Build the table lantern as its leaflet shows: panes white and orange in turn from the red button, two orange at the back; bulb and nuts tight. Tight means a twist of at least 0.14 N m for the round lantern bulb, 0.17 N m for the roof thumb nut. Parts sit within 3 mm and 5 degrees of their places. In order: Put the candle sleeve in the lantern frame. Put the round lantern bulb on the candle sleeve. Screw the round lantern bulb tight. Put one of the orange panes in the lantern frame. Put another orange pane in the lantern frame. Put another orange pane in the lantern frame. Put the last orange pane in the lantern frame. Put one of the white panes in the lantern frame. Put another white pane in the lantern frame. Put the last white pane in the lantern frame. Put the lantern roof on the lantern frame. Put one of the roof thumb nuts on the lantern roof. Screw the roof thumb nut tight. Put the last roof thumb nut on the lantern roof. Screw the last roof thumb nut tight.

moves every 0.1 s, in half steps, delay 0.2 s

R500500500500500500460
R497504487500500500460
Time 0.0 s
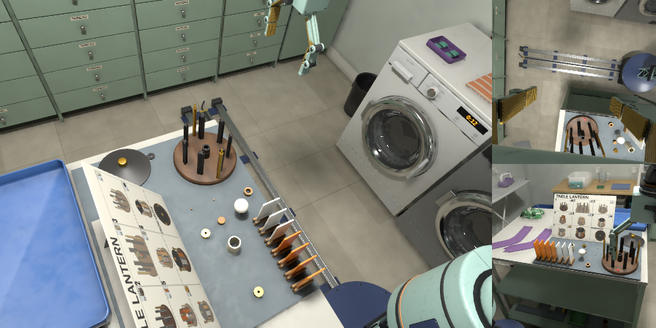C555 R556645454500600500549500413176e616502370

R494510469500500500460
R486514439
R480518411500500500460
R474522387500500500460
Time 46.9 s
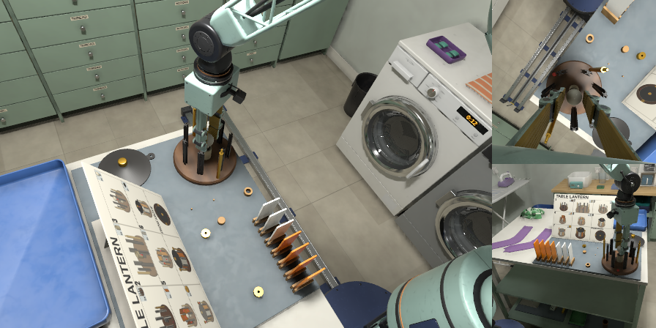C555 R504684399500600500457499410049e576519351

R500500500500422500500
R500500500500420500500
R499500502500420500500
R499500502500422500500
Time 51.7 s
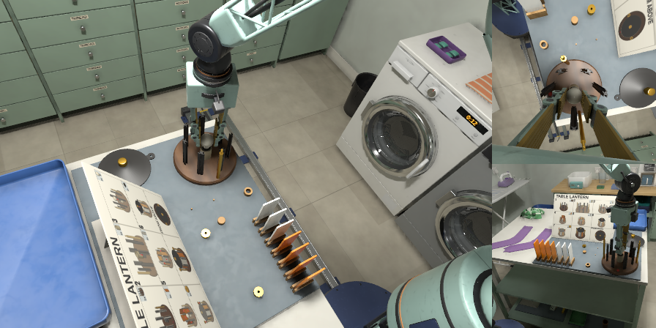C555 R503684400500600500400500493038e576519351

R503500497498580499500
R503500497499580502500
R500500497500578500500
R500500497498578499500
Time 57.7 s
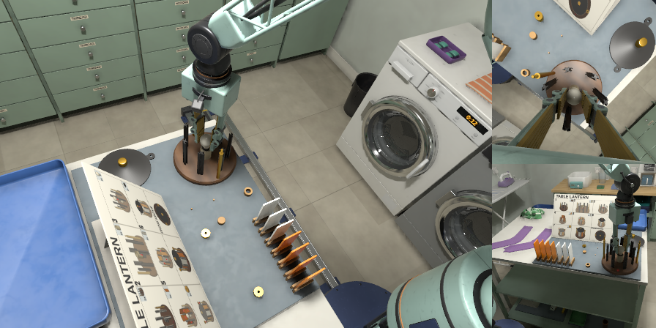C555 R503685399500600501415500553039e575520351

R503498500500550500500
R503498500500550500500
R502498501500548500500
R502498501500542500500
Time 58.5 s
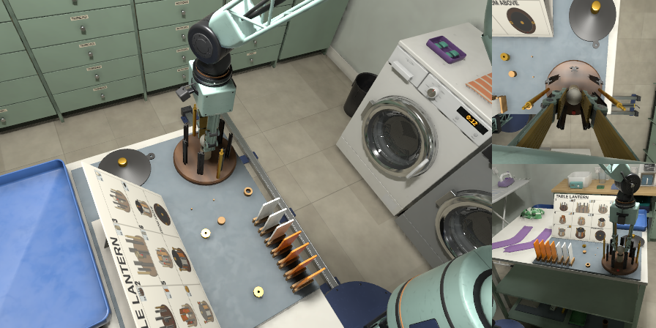C555 R503685399500600500465500594039e575520352

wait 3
R500500500500498500515
R500500500500498500511
hold
hold
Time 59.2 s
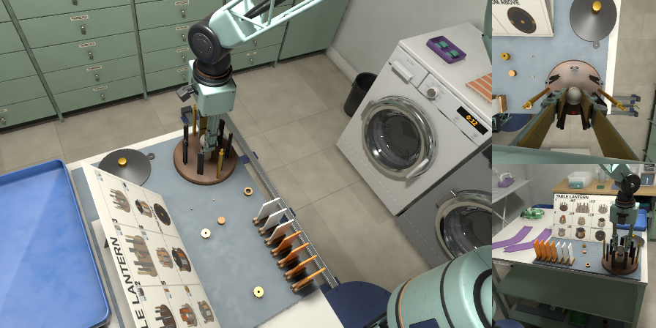C555 R503685399500600500462500593039e575520352

hold
hold
R500496500
R500478500
R503454497500496500500
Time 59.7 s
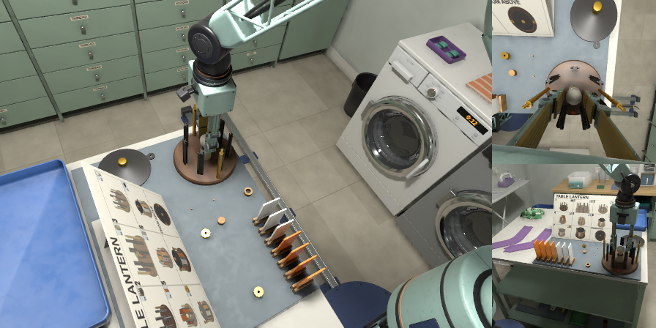C555 R503685399500600500461500592050e575520352

R509426489500486500500
R517412480500474500500
R528418469500456500500
R537440458500442497468
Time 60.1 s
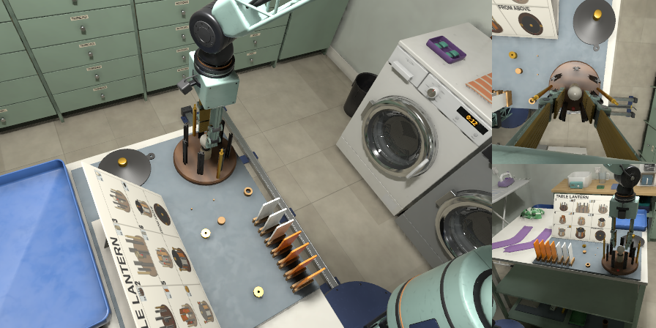C555 R504675398499600500457499590050e579514349

R541462451498436496500
R541476448498434496500
R541488448498432496500
R539494449497434497500
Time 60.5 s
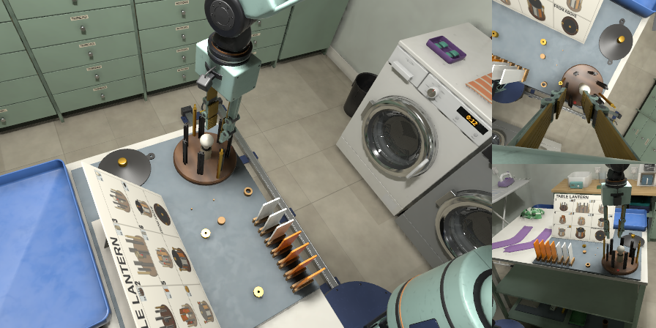C555 R511661390499600501425498566037e589501340

R539498449498434499500
R541500448498434499500
R540500445498434496500
R542500446498436496500
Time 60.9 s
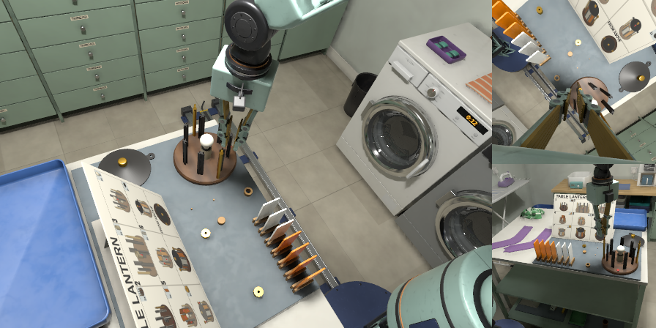C555 R520659379498600501402498520018e595494333

R540500445498436496500
R542500443498434499500
R542498446498434499500
R546496447498436496500
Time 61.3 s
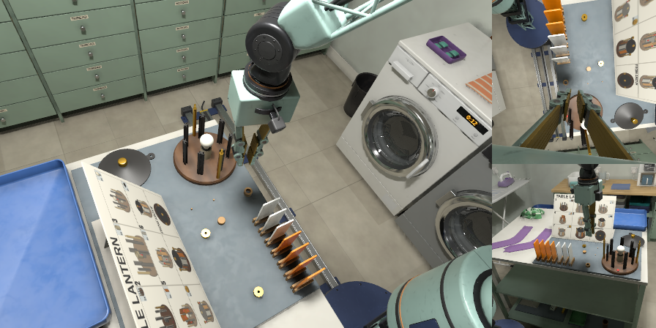C555 R529659367499600501405499470018e600488327

R542498449498436496500
R541502448497434497500
R542502449497434497500
R543502448498436499500
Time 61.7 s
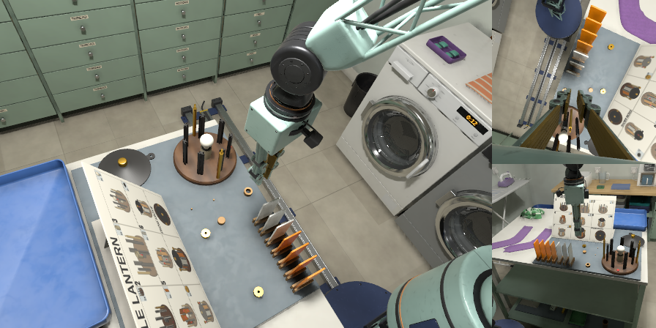C555 R538659355499600501431500427018e606483320

R542502449498436499500
R541504451500434497500
R539508449498434496500
R541510448497436497500
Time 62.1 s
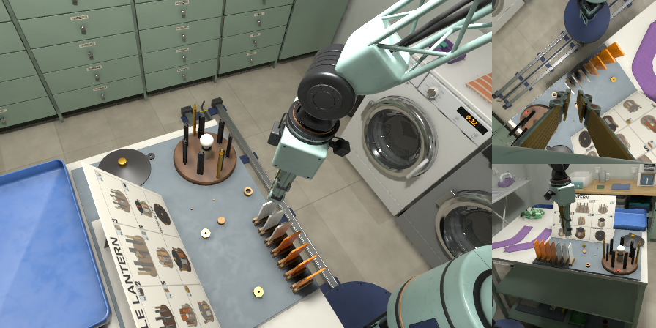C555 R548659343499600501476501403018e611479314

R539516449498438499500
R535524454498442499500
R526532462497454497500
R519534477497468497500
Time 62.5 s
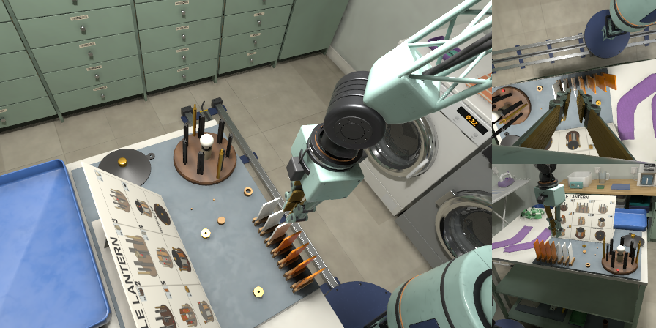C555 R557662332499600501525501403018e614476308

R509528489498484499500
R504518498498496499500
R500508503
hold
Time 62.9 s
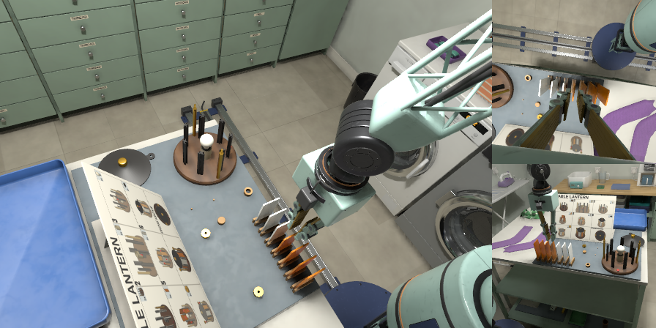C555 R561669326500600501550501413018e610478308

hold
hold
R498502499
R496510499500502500500
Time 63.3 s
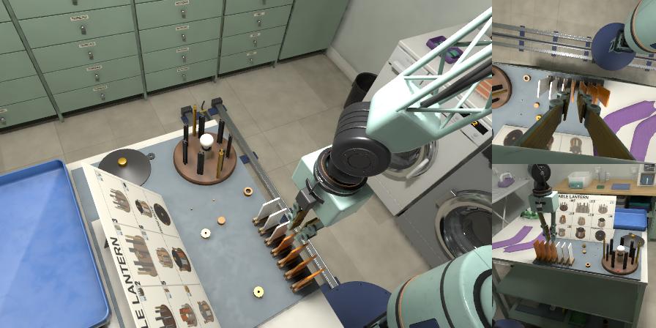C555 R561670327500600500550500413018e609479308

R493522499
R493530499500502500500
R498532499
R500526500
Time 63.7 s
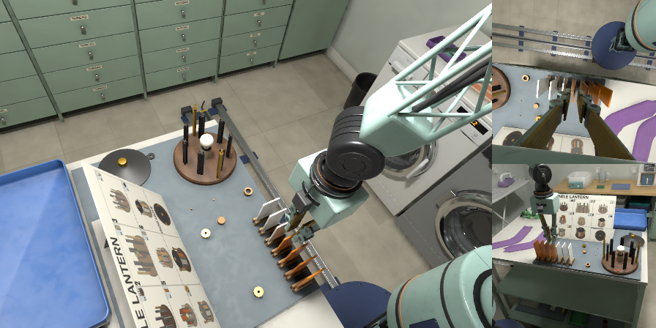C555 R560673327500600500549500413018e607480309

R500516500
R500506500
hold
hold
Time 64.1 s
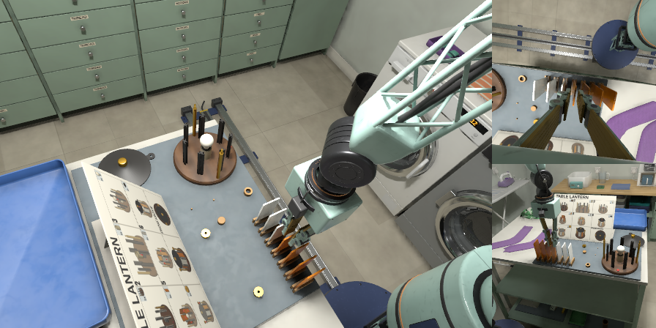C555 R560678326500600500548500412018e601484311

R500500500500500500482
hold
hold
hold
hold
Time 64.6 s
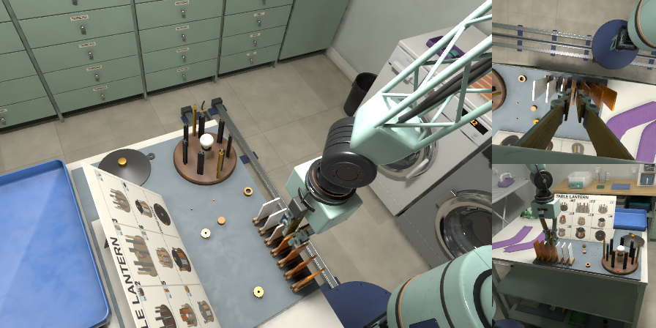C555 R560678326500600500548500412008e601484311

hold
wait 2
R499480502
R499456502
R502422501
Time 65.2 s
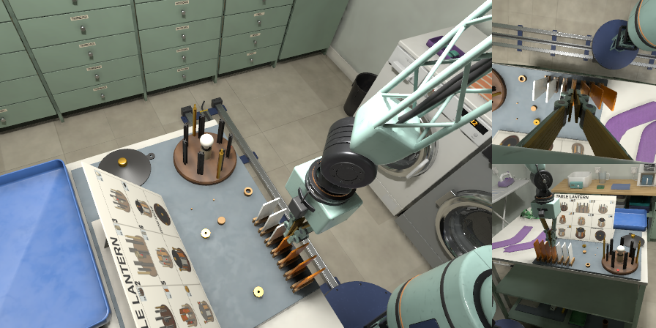C555 R560678327500600500548500412002e601484311

R499398504
R498382512498502499500
R488386524498506499500
R468408554500512497500
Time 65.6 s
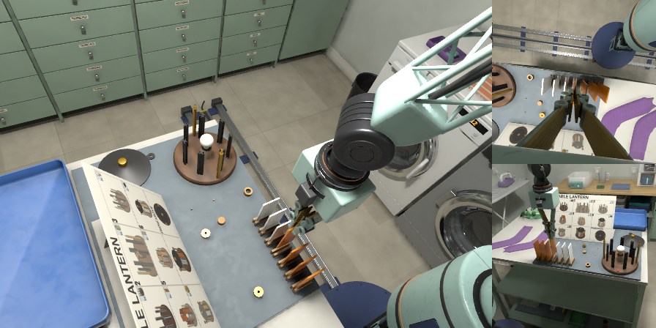C555 R560662327499600500548501412002e616475306

R448434584500518497500
R433464603500522497500
R429486608501524498500
R427498611503526500500
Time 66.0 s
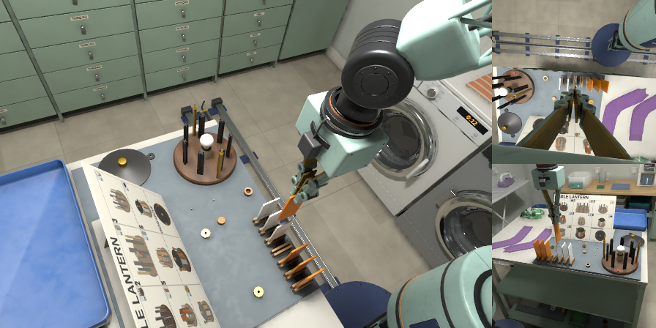C555 R553641338499600499541500409002e628471305

R430498613504524501500
R430498613505524504500
R430500610505524504500
R431498612506524502500
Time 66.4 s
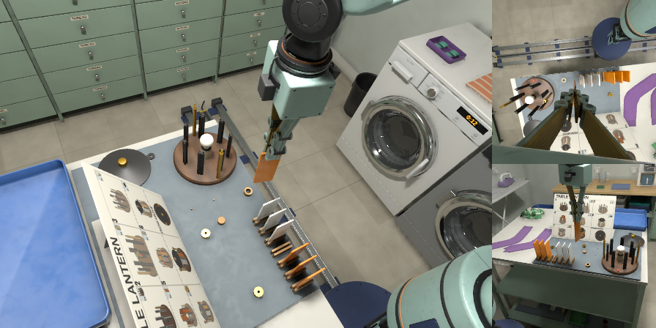C555 R538638362502600497524497403002e615478319

R433496613506524502500
R435494610505524504500
R436496608505526504500
R439504605505524504500
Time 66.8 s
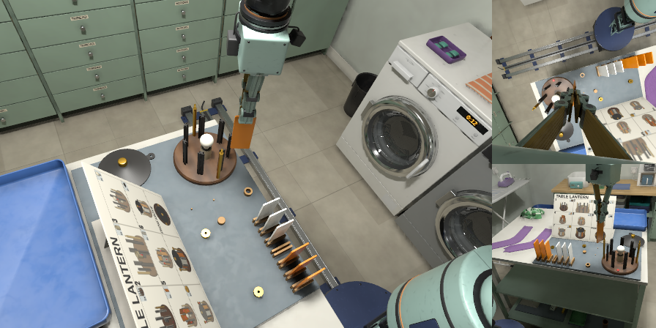C555 R523637386502600498505497400002e604488333

R444516602505522504500
R455534580505516504500
R469544550505510504500
R485540524
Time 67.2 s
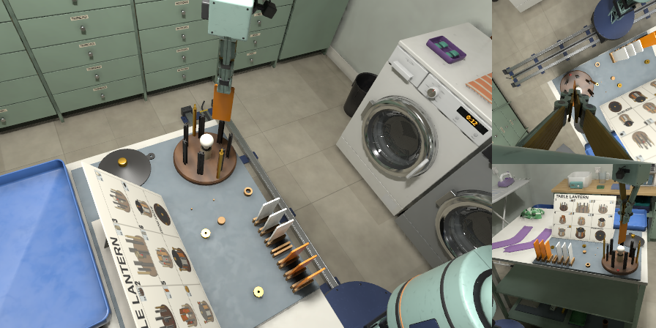C555 R510637408501600497488498401002e594501347

R495526509
hold
hold
hold
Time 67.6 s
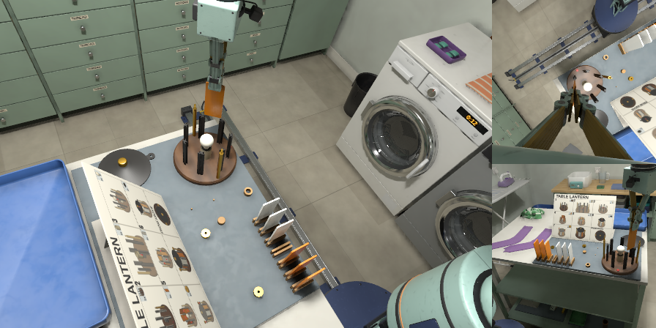C555 R506645415500600499483499401002e589507352

R500502500
hold
hold
hold
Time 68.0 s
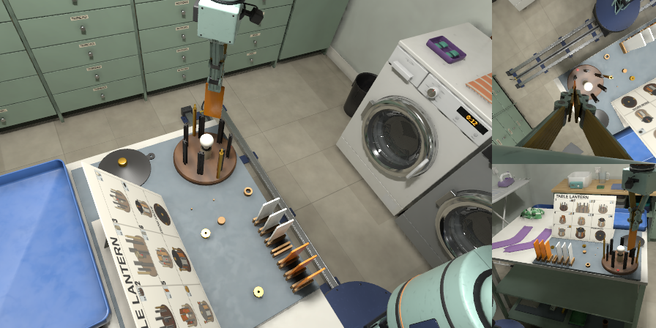C555 R506645415499600500483499401002e590507351

R502502501
R502504501
R501506498
R501508498
R500508500
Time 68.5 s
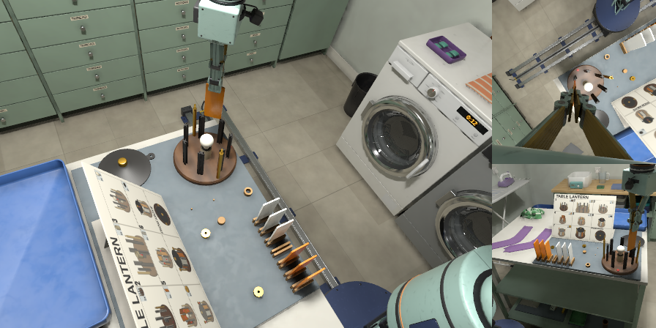C555 R506646415499600499483499401002e590507352

R500508500
R500508500
R500508500
hold
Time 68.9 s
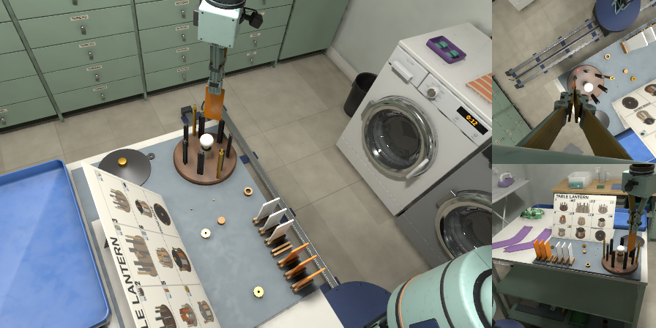C555 R506648415499600500483499401002e589507352

hold
hold
R501516498
R501538498
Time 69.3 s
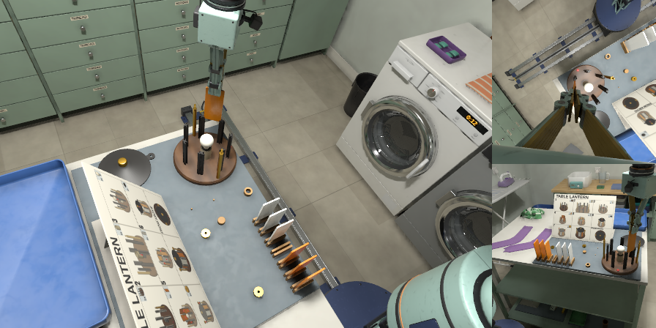C555 R506649415499600500483499401002e589508352

R503568500
R504586501
R502588501
R502574501500500497500
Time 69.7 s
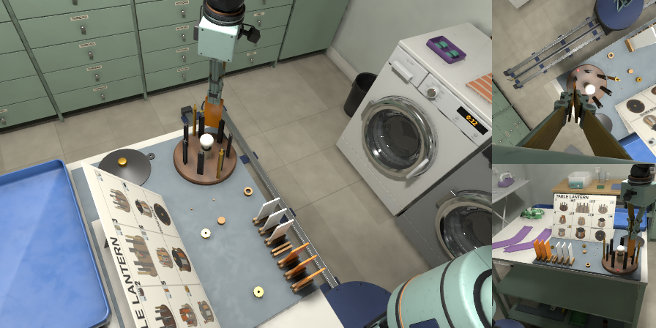C555 R506659415499600500483500401002e587510354

R501552498
R504532498
R504510498
hold
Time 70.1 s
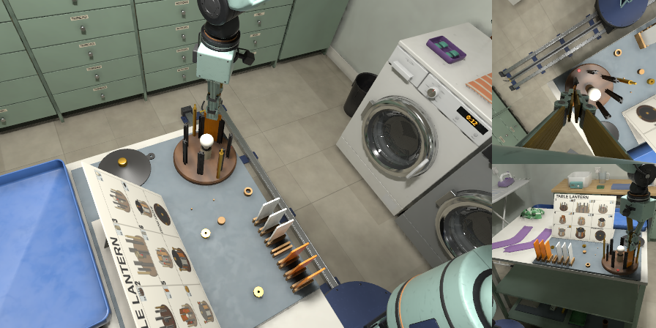C555 R506673415499600499483499401002e582518358

hold
R500500500500500500500
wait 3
R500500500500500500514
R500500500500500500505
hold
hold
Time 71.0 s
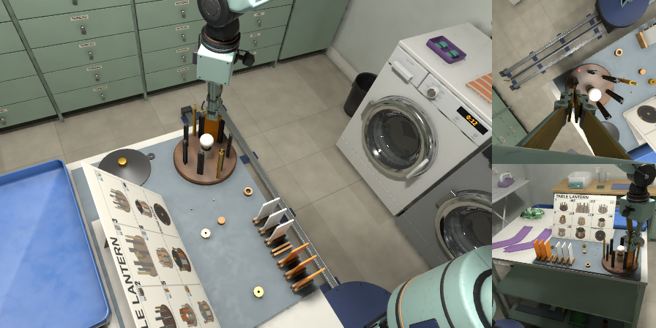C555 R506674415499600500483500401002e581518358

R500492500
R500474500
R509456489500498500500
R528442463498492499500
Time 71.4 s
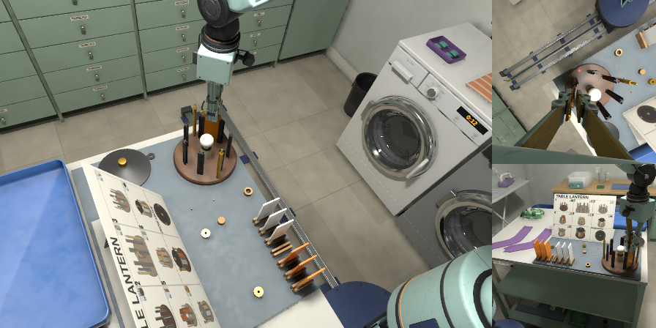C555 R506673415499600500483500401011e582518357

R543442432498486499507
R555462405500482500500
R563484389500480497500
R567494384498478496500
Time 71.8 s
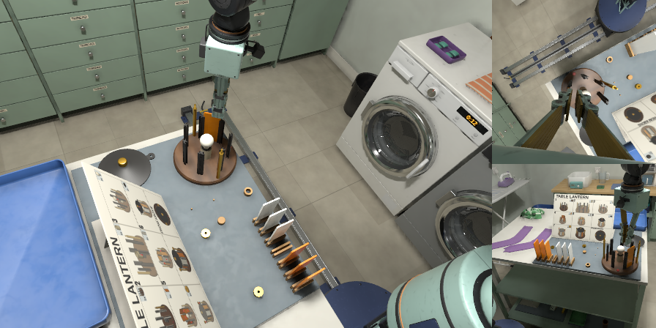C555 R511662407499600500489500401011e588507351

R567496387497476497500
R565498390497478497500
R565498390497478495500
R565498393497478495500
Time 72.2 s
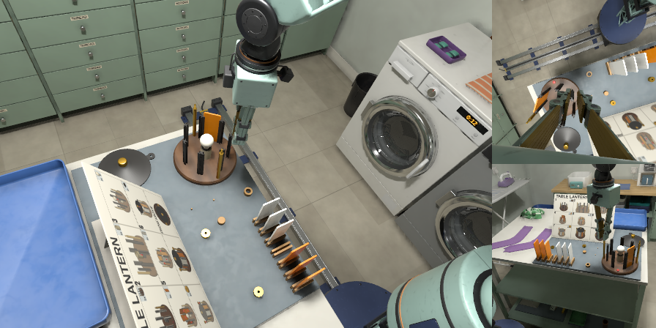C555 R525660383498600501506501400018e598493335

R567498394495478496500
R568500393495478496500
R564500392495476496500
R564500392495476496500
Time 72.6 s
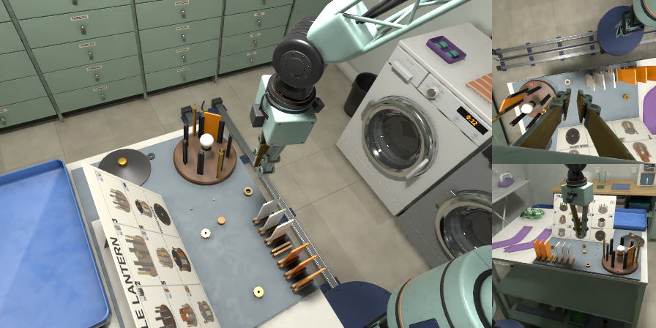C555 R540659359498600502522502402018e607483322

R564504392495478496500
R560516393495480496500
R554530407495482496500
R539542437495486496500
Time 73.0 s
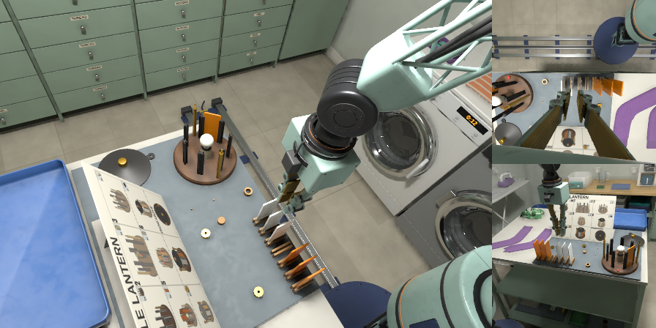C555 R554660335498600502539502408018e615476309

R525544464494492498500
R511534483494496498500
R505518494
R501508498
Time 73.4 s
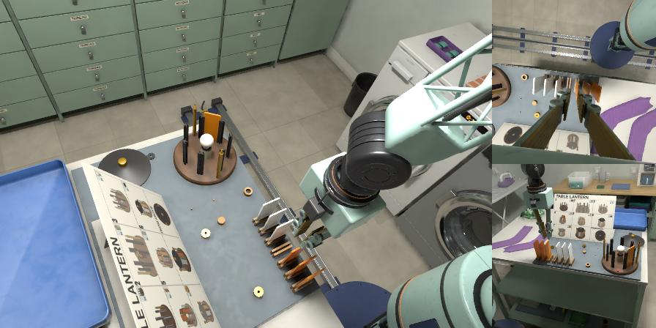C555 R563668320499600502548502412018e613476303

hold
hold
hold
R500522497
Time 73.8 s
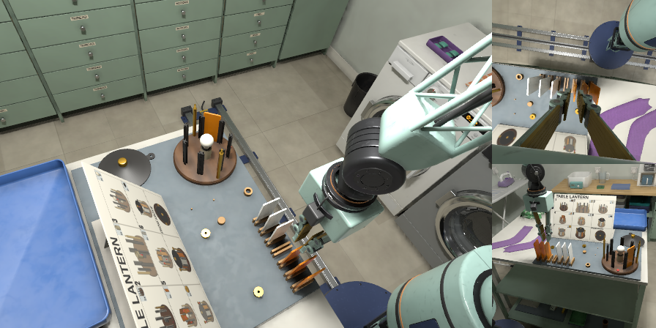C555 R564670320500600500549500413018e610478304

R499542494
R498540496
R501524498
R502510501
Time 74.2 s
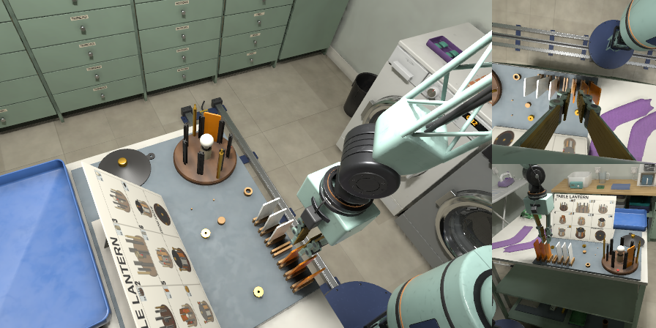C555 R563675319500600500549500413018e605480306

hold
hold
R500500500500500500482
R500500500
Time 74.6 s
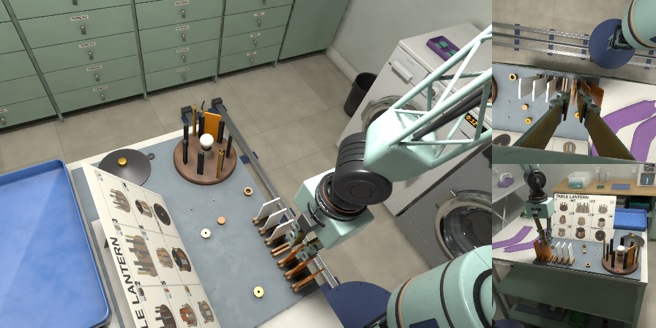C555 R564678319500600500549500413018e602482307

hold
hold
hold
hold
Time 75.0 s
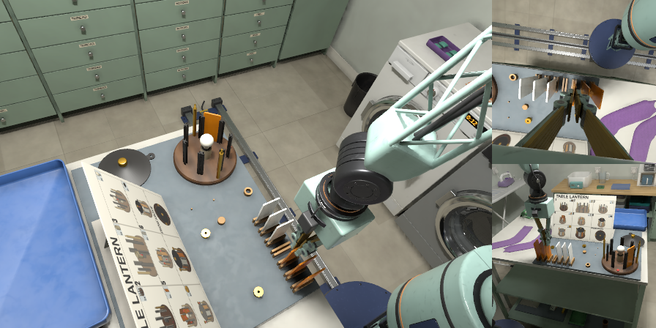C555 R564678319500600500549500413003e602482307

hold
hold
R500478500
R498452499
R493418505
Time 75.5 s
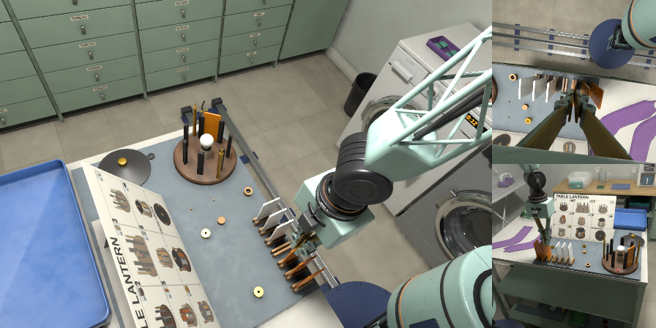C555 R564678319500600500549500413002e602482307

R483396514500496500500
R471388528500488497500
R456400544500480497500
R434422565500474497500
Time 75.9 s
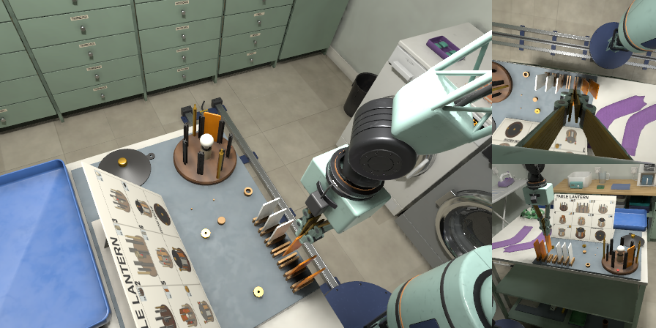C555 R561658321499600500551500414002e618474302

R418442583500468500500
R409464591500464500500
R408476595503462500500
R407480600505462504500
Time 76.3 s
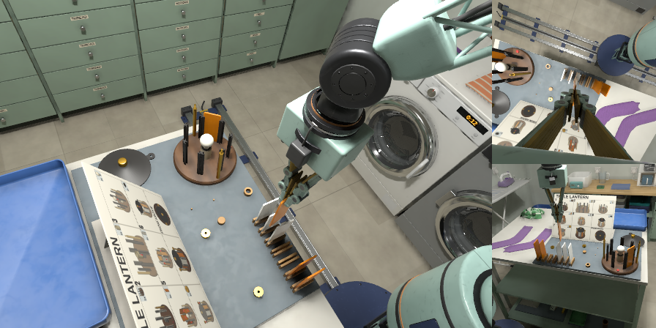C555 R546642336501600498568498427002e624472305

R410480602505462504500
R412480601505462504500
R410484597505462504500
R411484595505462504500
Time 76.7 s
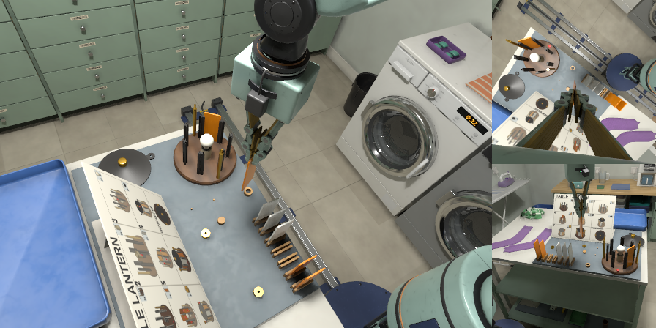C555 R527637357502600498587497450002e611479316

R409482594503462505500
R407486597503462505500
R406494598503464505500
R405516596503464505500
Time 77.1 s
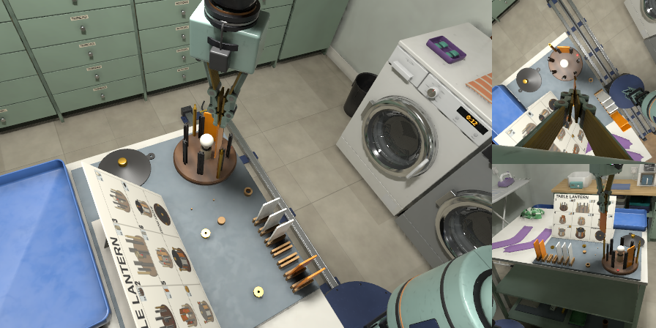C555 R507632378502600498597498477002e598490327

R415536588505468504500
R440556560505478504500
R470562527503488505500
R488546508
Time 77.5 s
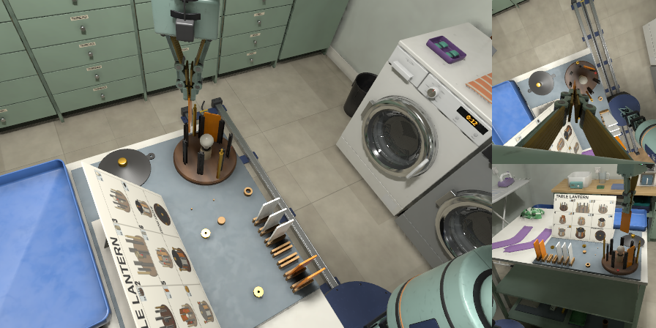C555 R489636397503600498600497502002e583506340

R497526500
R501510498
hold
hold
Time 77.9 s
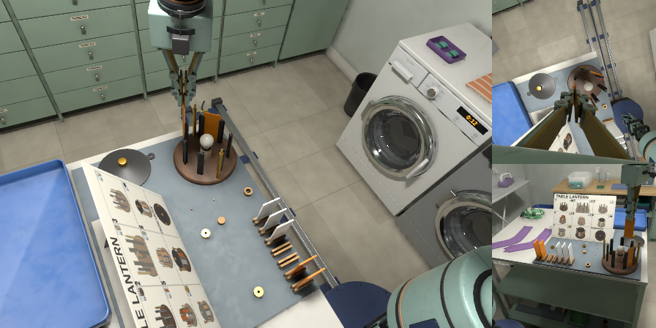C555 R487645399500600499600500505002e579512344

hold
hold
hold
hold
R503504497500498500500
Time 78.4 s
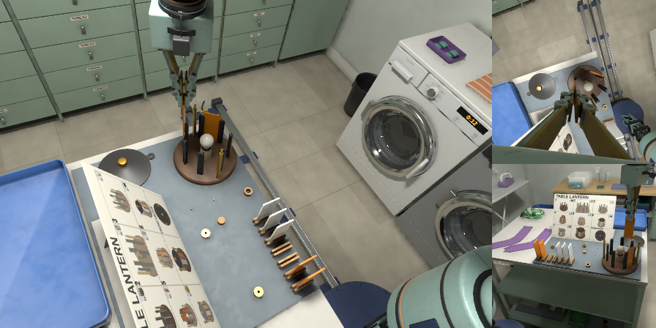C555 R487645399500600499600500505002e579512343

R503506497
R503508500
R503508500
R501508498
R501508498
